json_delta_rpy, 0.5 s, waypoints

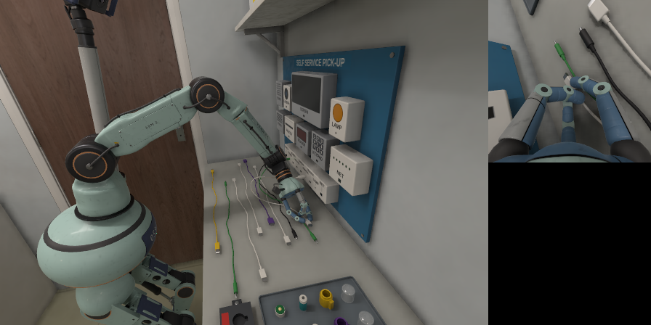R 588 -90 21, 19 -72 -67, -18 64 -75, 15, tips 0 16 121, 6 6 146, -21 8 150. Base. Camera 319 -678 539, 12 90 -42, 98 -17 -9

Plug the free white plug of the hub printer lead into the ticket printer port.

{"arm": {"position": {"x": 7.7, "y": 2.3, "z": 10.2}, "rotation": {"roll": 0.5, "pitch": -0.1, "yaw": 0.5}, "grip": 0.00, "thumb": {"thumb_x": 0.0, "thumb_y": -0.1, "thumb_z": 0.1}, "index": {"index_x": -12.2, "index_y": -0.6, "index_z": -6.3}, "middle": {"middle_x": 9.9, "middle_y": 0.1, "middle_z": -2.5}}, "base": {"forward": 0.0, "left": 0.3, "turn_left": 0.0}}
